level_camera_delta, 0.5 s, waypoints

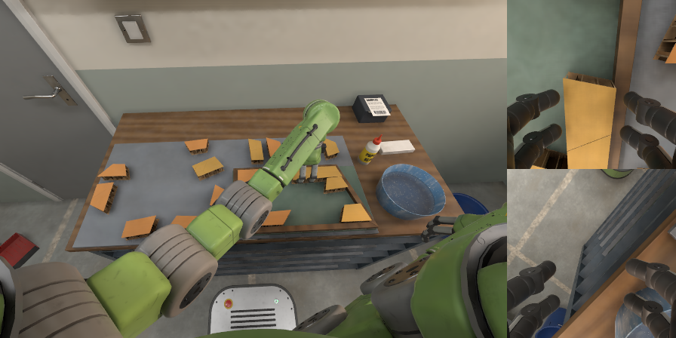R 516 595 149, 0 100 0, -69 0 72, 64, tips 18 -40 147, 18 40 147, -18 40 147, -18 -40 146. L 171 633 417, 0 100 0, -7 0 100, 58, tips 18 36 146, 18 -37 147, -18 -37 147, -18 37 146. Base. Head -3 56. Camera 704, 0 83 56, 100 0 0

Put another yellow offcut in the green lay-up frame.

R500500500500500500501t500500500i500500500m500500500r500500499 L460488528500455500501t500500500i500499500m500500500r500500500 B500500500
